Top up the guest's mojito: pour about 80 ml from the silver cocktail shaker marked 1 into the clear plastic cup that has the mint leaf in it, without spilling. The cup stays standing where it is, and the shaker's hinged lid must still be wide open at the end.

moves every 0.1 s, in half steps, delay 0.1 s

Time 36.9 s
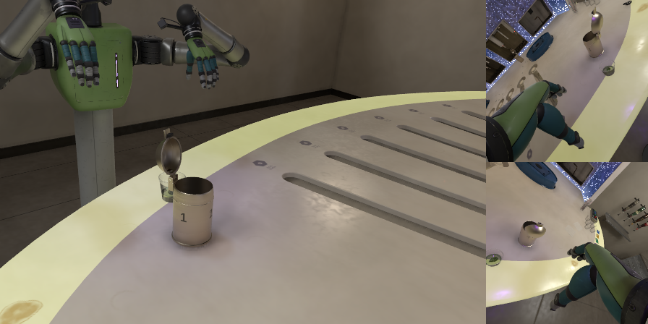C524 R411564507501600501557500418096t515488623i521606624m504606625r487607622l472604602e337575537 L469585604500600500442500581096t515512623i521394624m504394625r487393622l472396602e501577684

hold
Rt500498499i500502499
Rt500492497i500509496m500505498r500503499
Rt498485492i500516491m500513492r500510495l499505497
Rt498481487i500522485m500519487r500516490l499511492
Rt502483487i500515488m500518486r500517488l498518484
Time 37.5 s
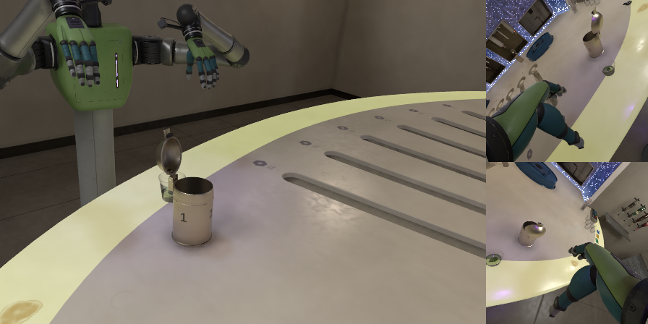C524 R411564507501600501558500418096t514477618i521615620m504614621r487613619l471607601e337575537 L469585604499600500442500581096t515512623i521394624m504394625r487393622l472396602e501577684

Rt502490491i500511490m500513490r500511491l499513487
Rt501496495i500505494m500506495r500507493
Rt498499498r500505495l499504495
hold
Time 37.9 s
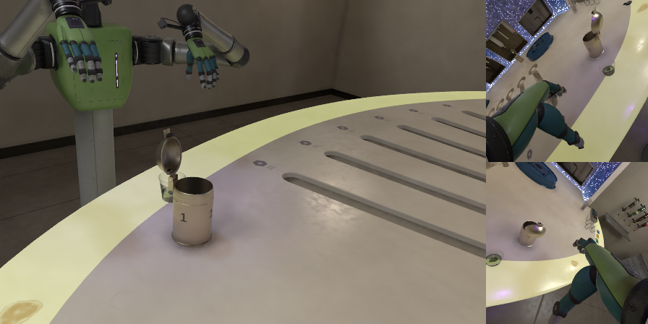C524 R411564507501600501558500418096t515464607i521629608m504630609r487627607l471620589e337575537 L469585604499600500442500581096t515512623i521394624m504394625r487393622l472396602e501577684

R505508496501500497500t500499499
R514518493504502492500r500501499l499503496e486504497
R528538483504506483500e482520496
R540558475507510474500e489548498
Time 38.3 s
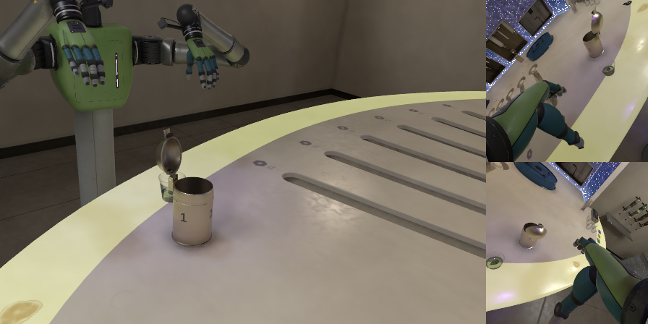C524 R414567506505600502557499418096t515463606i521629607m504630608r487630604l470623586e336576537 L469585604499600500442500581096t515512623i521394624m504394625r487393622l472396602e501577684

R551574470512510468500
R553576470511510466500
R549574471511512466500
R545572472511512466500
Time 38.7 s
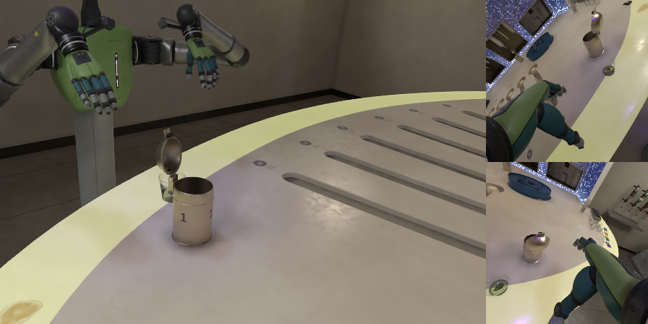C524 R425582500528596508549493413096t515463606i521629607m504630608r487631604l470623586e335588537 L469585604499600500442500581096t515512623i521394624m504394625r487393622l472396602e501577684

R543568473510512464500
R542566476510510464500
R542566476512510463500
R543562478511512466500
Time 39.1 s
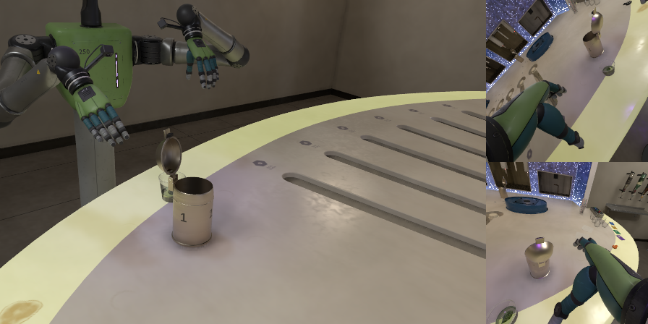C524 R436597494553584513539489409096t515463606i521629607m504630608r487631604l470623586e335604540 L469585604499600500442500581096t515512623i521394624m504394625r487393622l472396602e501577684

R542562480511512466500
R537556480510512464500
R535556480512512463500
R534554483512512463500
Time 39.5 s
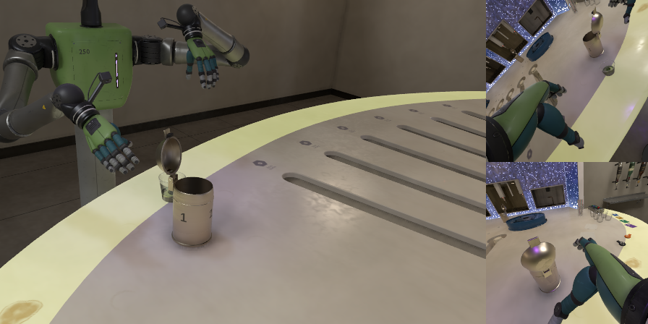C524 R445609489574566513528488405096t515463606i521629607m504630608r487631604l470623586e337617546 L469585604499600500442500581096t515512623i521394624m504394625r487393622l472396602e501577684

R534552487510512464500e514546531
R533552490511512466500
R531548491511512466500
R530546493511512466500
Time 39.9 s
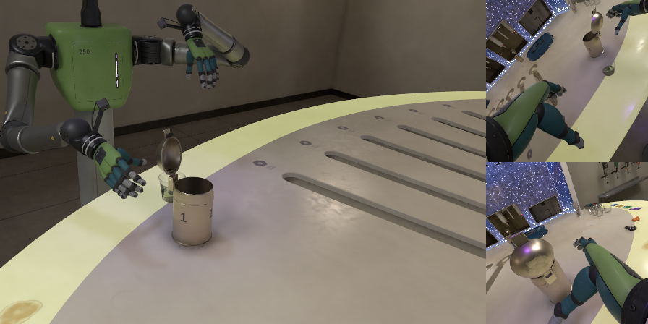C524 R453619486589543511517490402096t515463606i521629607m504630608r487631604l470623586e340627553 L469585604500600500442500581096t515512623i521394624m504394625r487393622l472396602e501577684

R526542495511512466500
R524540495512512463500
R524536495512512463500
R523532498512510468500
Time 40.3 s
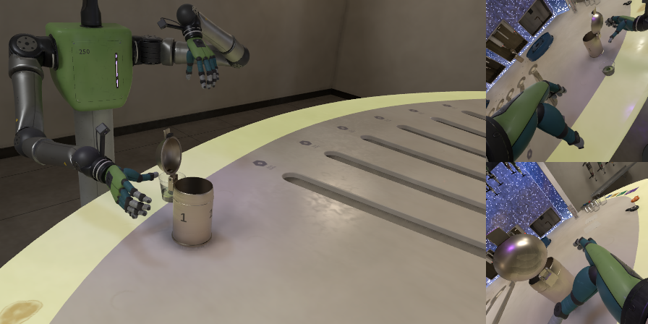C524 R459627485598517506507495400096t515463606i521629607m504630608r487631604l470623585e346635561 L469585604500600500442500581096t515512623i521394624m504394625r487393622l472396602e501577684

R519524499507508474500
R513518501506506481500
R506508500503504490500
R503502501501502497500
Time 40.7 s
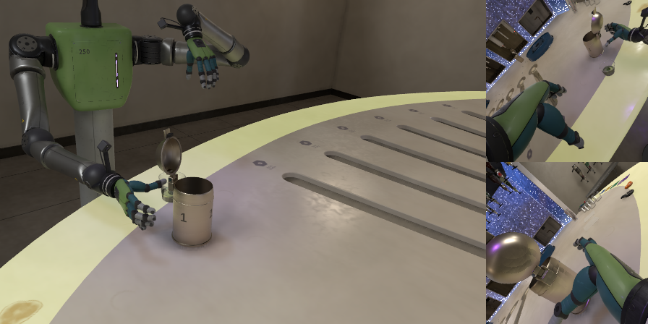C524 R463631485600500501501500400096t515463606i521629607m504630608r487631604l470623585e350636564 L469585604500600500442500581096t515512623i521394624m504394625r487393622l472396602e501577684

hold
hold
hold
R510504498
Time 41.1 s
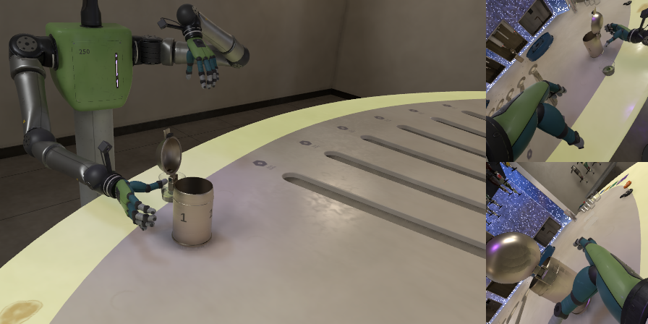C524 R463631485600499500500500400096t515463606i521629607m504630608r487631604l470623585e351636564 L469585604499600500442500581096t515512623i521394624m504394625r487393622l472396602e501577684

R525510499t500501501
R543512501
R552514502t500503503i500498503m500497503r500497503l501497504
R550512503t500504505i500495505m500495505r500495505
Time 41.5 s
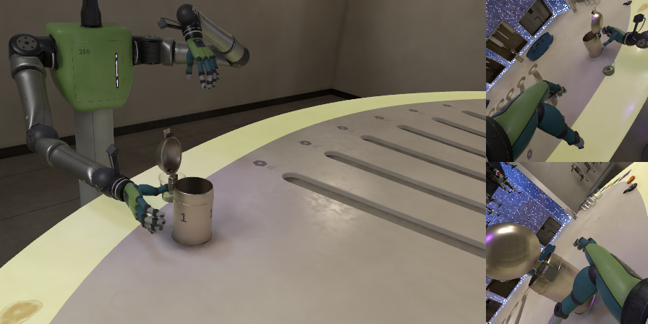C524 R470633485600499500500500400096t515464607i521629607m504630608r487631604l470623586e355632562 L469585604500600500442500581096t515512623i521394624m504394625r487393622l472396602e501577684

R543510501t500507506i500493506m500492506r500493506l502495506
R536506499t500510507i500493505l501495505
R529502498t500506504i500494504m500494504r500495504l501495505
R523502500t500502502i500495504m500495504r500495504
